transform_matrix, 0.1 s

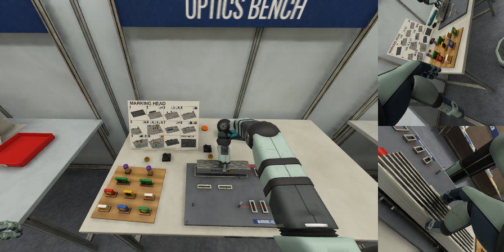R 482 -278 77, 2 1 -100, -96 28 -2, 42, tips 12 12 105, 20 66 105, 6 66 106, -9 36 47. L 321 477 180, 0 0 -100, -57 82 0, 81, tips 13 10 103, 18 -89 104, 3 -89 105, -11 -90 102. Base. Head -13 40. Camera 139 -18 670, 74 -18 -65, -23 -97 0
right matrix: -0.276 -0.961 0.024 0.482 -0.961 0.276 0.014 -0.278 -0.020 -0.019 -1.000 0.077; gripper: 0.042; thumb: 0.012 0.012 0.105; index: 0.020 0.066 0.105; middle: 0.006 0.066 0.106; ring: -0.009 0.036 0.047
left matrix: -0.818 -0.575 -0.002 0.321 -0.575 0.818 -0.005 0.477 0.004 -0.003 -1.000 0.180; gripper: 0.081; thumb: 0.013 0.010 0.103; index: 0.018 -0.089 0.104; middle: 0.003 -0.089 0.105; ring: -0.011 -0.090 0.102
base: 0.000 0.000 0.000
head: -0.234 0.701

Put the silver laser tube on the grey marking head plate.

right matrix: -0.257 -0.966 0.023 0.481 -0.966 0.257 0.014 -0.277 -0.019 -0.019 -1.000 0.074; gripper: 0.027; thumb: 0.016 0.047 0.093; index: 0.018 0.047 0.101; middle: 0.005 0.048 0.100
left matrix: -0.818 -0.575 0.000 0.320 -0.575 0.818 -0.005 0.477 0.003 -0.004 -1.000 0.181
